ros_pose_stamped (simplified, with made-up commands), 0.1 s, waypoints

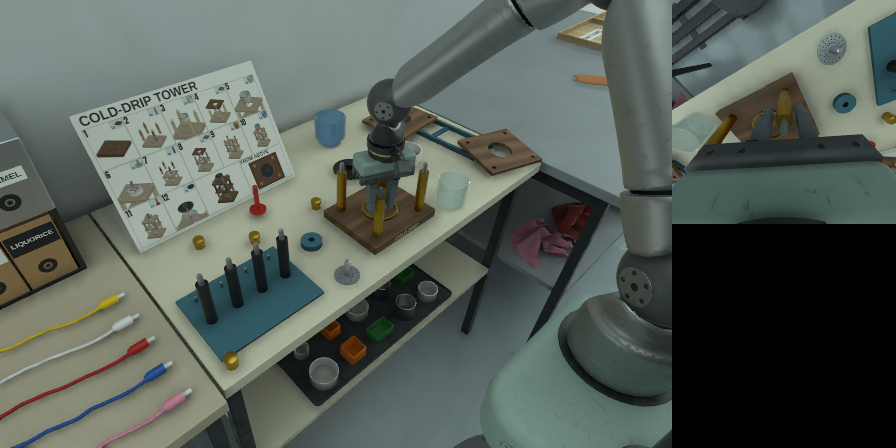R 513 22 112, 0 -1 -100, 36 93 0, 31. Base. Camera 30 561 690, 57 -49 -66, -65 -76 1
pose: {position: {x: 0.5126, y: 0.0218, z: 0.1121}, orientation: {x: 0.182, y: 0.983, z: -0.002, w: 0.002}}
gripper: {position: 0.0312}
base: {forward: 0.0000, left: 0.0000, turn_left: 0.000}

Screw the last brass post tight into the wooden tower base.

pose: {position: {x: 0.5132, y: 0.0222, z: 0.1121}, orientation: {x: 0.179, y: 0.984, z: -0.002, w: 0.002}}
base: {forward: 0.0000, left: -0.0001, turn_left: 0.000}
